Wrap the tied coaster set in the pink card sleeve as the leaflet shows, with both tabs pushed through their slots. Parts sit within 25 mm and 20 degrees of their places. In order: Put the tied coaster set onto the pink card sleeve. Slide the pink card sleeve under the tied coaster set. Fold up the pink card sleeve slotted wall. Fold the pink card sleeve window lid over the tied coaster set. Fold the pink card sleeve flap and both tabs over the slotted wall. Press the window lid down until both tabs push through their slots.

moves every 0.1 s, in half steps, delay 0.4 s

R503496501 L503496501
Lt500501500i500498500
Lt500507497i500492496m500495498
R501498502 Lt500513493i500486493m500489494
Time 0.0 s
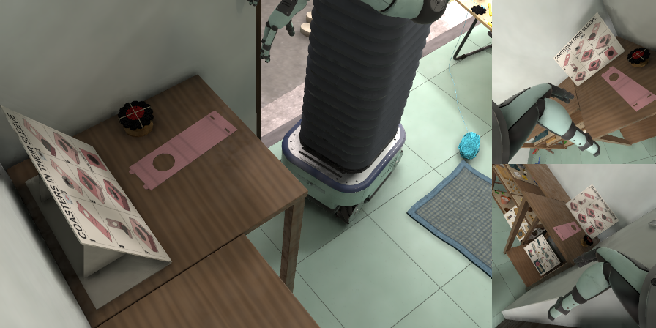C554 R506727563500600500437500423081t513490603i518589604m503589605e550714641 L512695472500600500563500578081t513510603i518411604m503411605e594683491

Lt499517489i500482487m500483488
Lt499514489i500485489m500487490
Lt499509492i500491492m500491493
Li500495495m500494495
Li500498498m500496497
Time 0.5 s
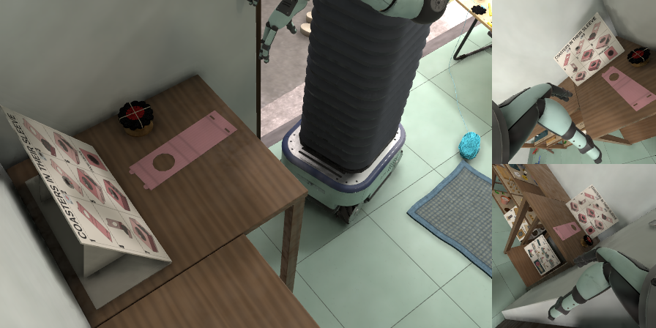C554 R506728563500600500437500423081t513490603i518589604m503589605e550714641 L512695472500600500563500578081t512522597i518399598m503400600e594683491

Lt501500500i500501501m500499500
R514502485497494502500e480500509 L523502487500504500500t501496504i500506505m500505504
R533512460495482503500e458498515 L554512462500510500500m500505504
R543518446493476504500e458500508 L575518445500514500500t500496503i500507505m500505504
R547520441491474505500 L582518441500516500500t500497502m500505504
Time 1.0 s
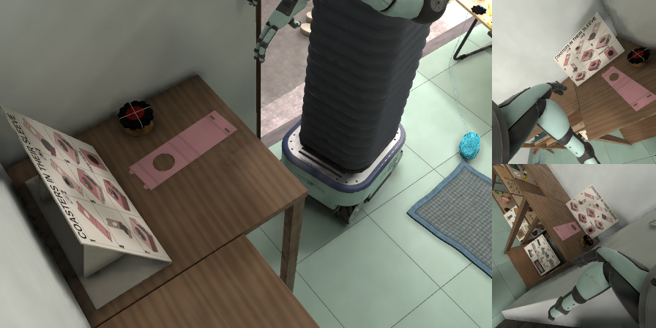C554 R506728563500600500437500423081t513490603i518589604m503589605e550714641 L512695472500600500563500578081t512531590i518390590m503390591e594683491

R547522441491472505500 L583520440500516500500
R546520444491474505500 L580520442500516500500t500498502
R546520444490474503500 L577518444500514500500t500497502
R543520443490472503500 L577518442500514500500t500499500i500503501m500501500
R543520443490472503500 L577518442500516500500t500493503i500507503m500504501
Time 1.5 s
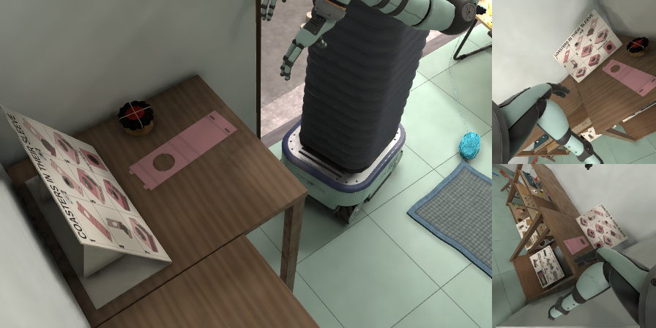C554 R516733549496600494455493411081t513490603i518589604m503589605e541715641 L531700458500600500573500569081t513526594i518399597m503398598e614687484

R543520443490474503500 L578518443500516500500t500499500i500501500m500501500
R543522443491474505500 L578518443500514500500i500497499m500499500
R543520443491474505500 L577518444500514500500
R543520443490474503500 L577520444500516500500e546496504
R543520443490472503500 L578520443500516500500e539496503
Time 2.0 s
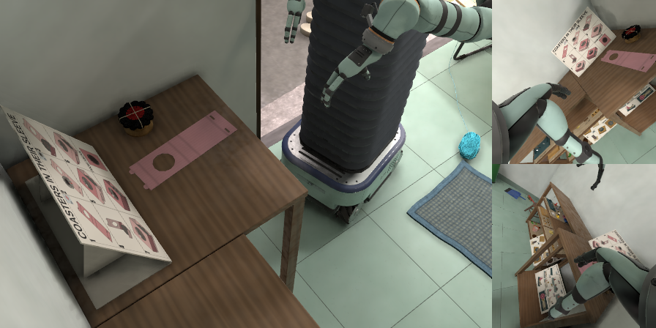C554 R528739532495599485478484404081t513490603i518589604m503589605e534716633 L552706442500600500582500557081t512520597i518403599m503401599e636687482

R543520443492472502500 L577518444499514498500e532492500
R542520441492474502500 L577516444499514498500
R532512459492480502500 L556512461500510500500
R514502485 L524504486
hold
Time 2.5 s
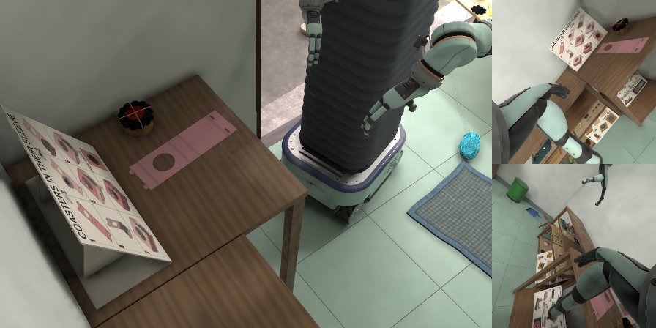C554 R540746516495597477503477403081t513490603i518589604m503589605e528717620 L574712426500600500590500545081t512522596i518399597m503399598e648685482

L499494505499500498500
R499496503500500500500
hold
R500498500
hold
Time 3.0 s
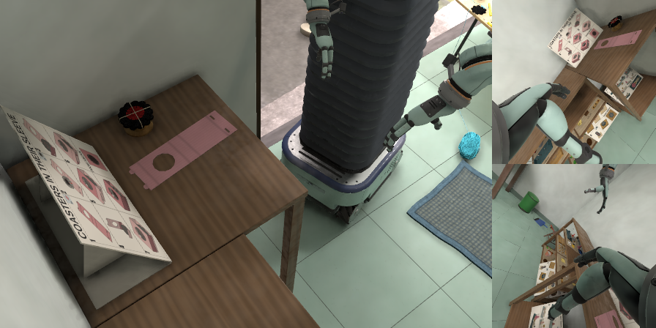C554 R545748510496596473512474404081t513490603i518589604m503589605e525716615 L581714421500600500592500540081t512522596i518399597m503399598e650684482

hold
R500496504 L499492505
hold
R499496503
L500496504
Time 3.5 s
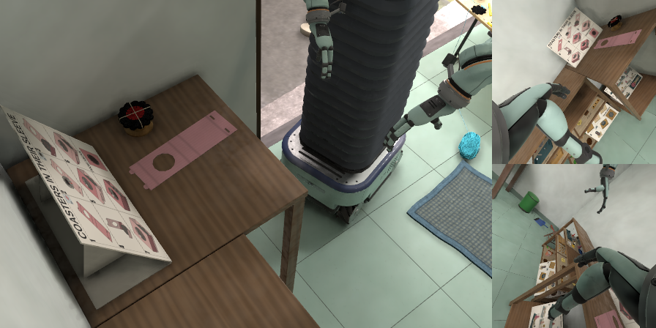C554 R545748510496596474512474404081t513490603i518589604m503589605e526716615 L581715420500600500591500540081t512522596i518399597m503399598e650684482

hold
Rt501500500i500501500
Rt517510502i501506498m500503500
Rt542535496i502514493m500512497
Rt549560481i504526483m500527491
Rt529575465i504524482m500532484
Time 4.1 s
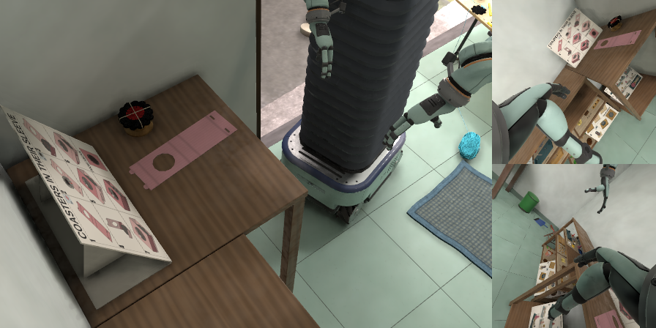C554 R545748510496596474512474404081t513490603i518589604m503589605e526716615 L581714421500600500591500540081t512522596i518399597m503399598e651683482

Rt496568462m500525484
Ri501506493
Rt482519490i500503497m500506494
Rt490506498i500503497
hold
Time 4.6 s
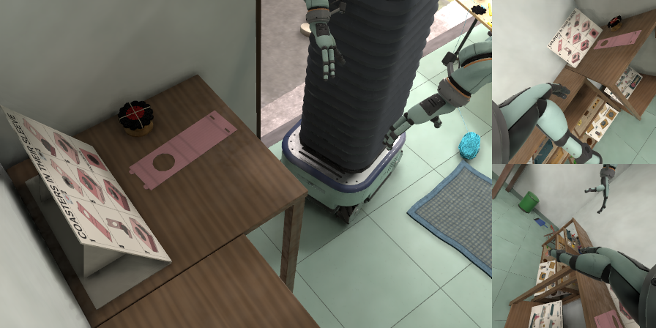C554 R545748510496596474512474404040t566567573i522617586m503623591e526716615 L581714421500600500591500540081t512522596i518399597m503399598e651683482

Ri500502497 B500502496
B501505488
Ri500500499 B502509480
B503513473
B504516466
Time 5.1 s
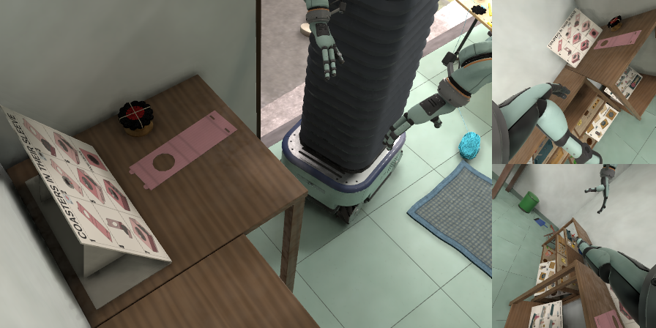C554 R544748510496596474512474404025t547587563i522620582m503629585e526716615 L581714421500600500592500540081t512522596i518399597m503399598e650683481

B506519459
B506522452
B507525446
B508528440
B508530435
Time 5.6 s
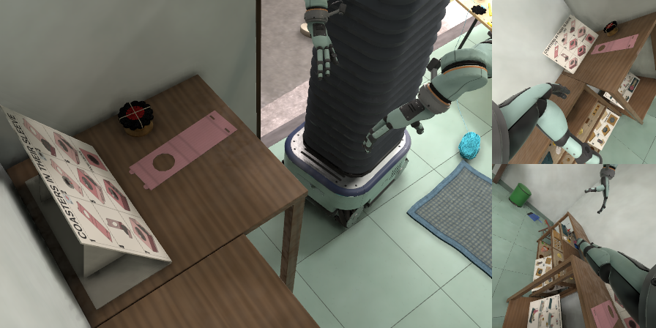C554 R541748509493596474501474403025t547587563i522620581m503629585e534716616 L567714417500600500596500529081t512522596i518399597m503399598e643683469

B509532430
B510534427
B511535424
B511536421
B511537419
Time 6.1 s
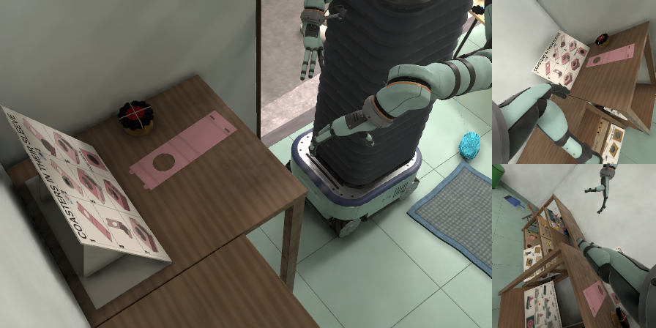C554 R533748509487596477478474406025t547587563i522620581m503629585e552716614 L537714413500600500600500506081t512522596i518399597m503399598e623683446

B511538418
B511538418
B512537418
B512537419
B511536421
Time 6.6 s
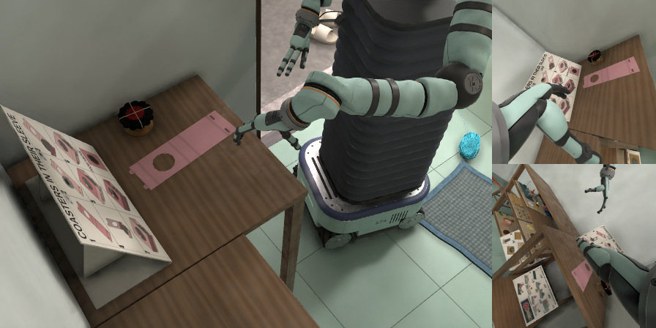C554 R523748511481596482451474417025t547587563i522620581m503629585e573716606 L498714418500600500597500476081t512522596i518399597m503399598e590683424

B510535424
B510533428
B509531431
B508529436
B508527441
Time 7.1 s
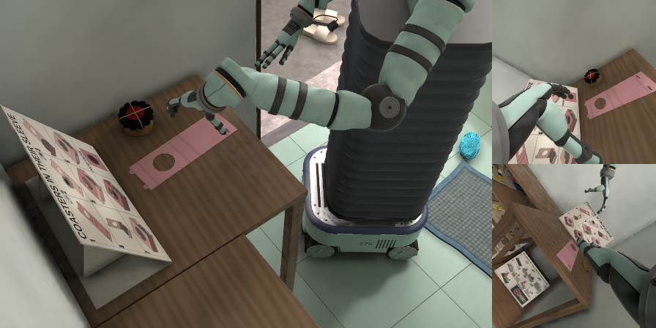C554 R514748516476596488428474435025t547587563i522620581m503629585e590716591 L462714435500600500585500448081t512522596i518399597m503399598e551683413

B507525447
B506522454
B505518460
B504515467
B503512475
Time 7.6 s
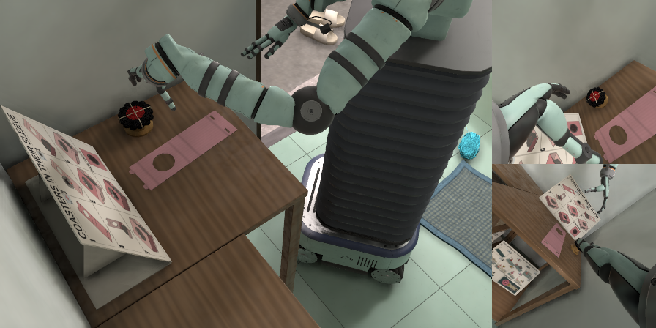C554 R509748522474596494415474454025t547587563i522620581m503629585e600716577 L439714456500600500570500429081t512522596i518399597m503399598e520683413

B502508482
B501505489
hold
hold
hold
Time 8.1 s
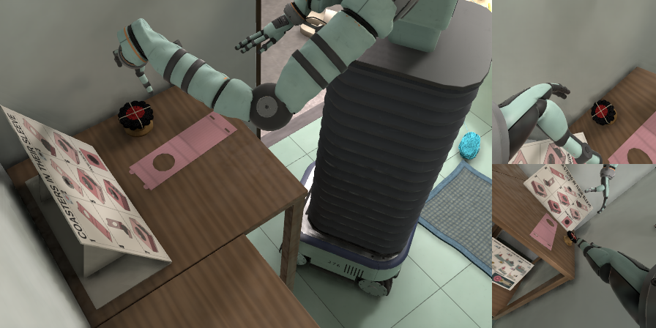C554 R507748525474596497410474464025t547587563i522620581m503629585e604716570 L429714467500600500562500421081t512522596i518399597m503399598e506683415

hold
hold
hold
R503504501e501508497 L503504501e497500495
R503516501e504522491 L503516501e496506489
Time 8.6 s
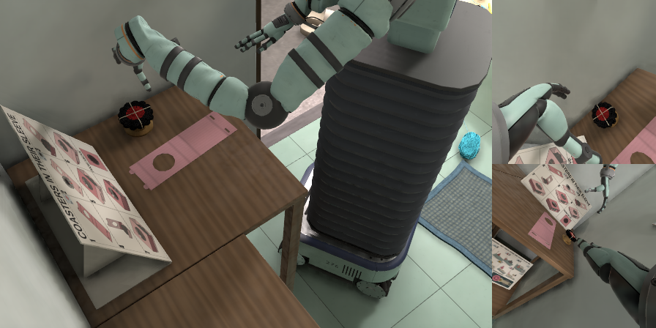C554 R507748525474596497410474465025t547587563i522620581m503629585e604716569 L429714468500600500561500421081t512522596i518399597m503399598e505683415

R503532501e505538488 L503530501e494518485
R503544501e503546489 L503542501e494526485
R503552501e504548491 L503552501e495532487
R503546501500500500500e502546492 L503544501e494532490
R503536501e501544495 L503536501e495530491
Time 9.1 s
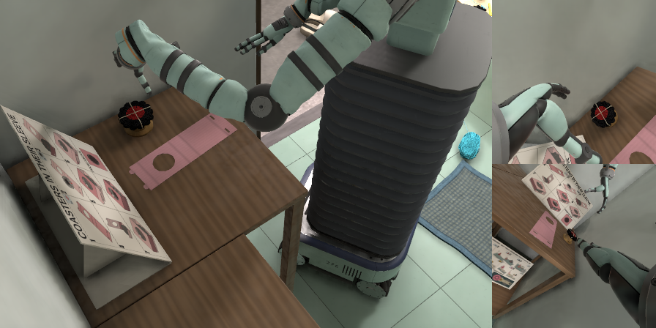C554 R507752525474596497410474465025t547587563i522620581m503629585e605720567 L429719468500600500561500421081t512522596i518399597m503399598e504685413

R503532501e501542495 L503532501500500500500e493528492
R503536501e501542495 L503534501e493528492
R503538501e500544493 L503536501e493530492
R503536501e500544493 L503534501e492530491
R501534502e500544493 L503532501e493526488
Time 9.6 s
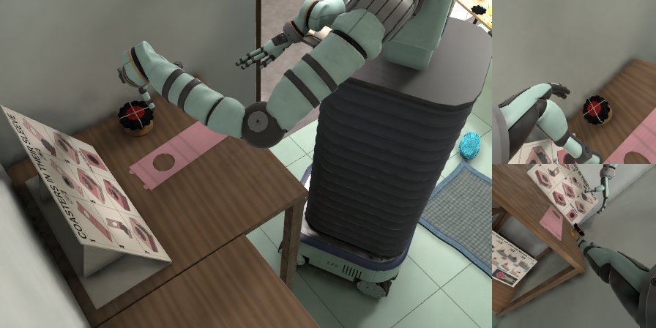C554 R507765525474596497410475465025t547587563i522620581m503629585e606733565 L429732468500600500561500421081t512522596i518399597m503399598e503694410

R501526502e500544493 L503526501e492522486
R503514501e500534493 L503512501e492510486
Re500516493 Le495498491
hold
hold
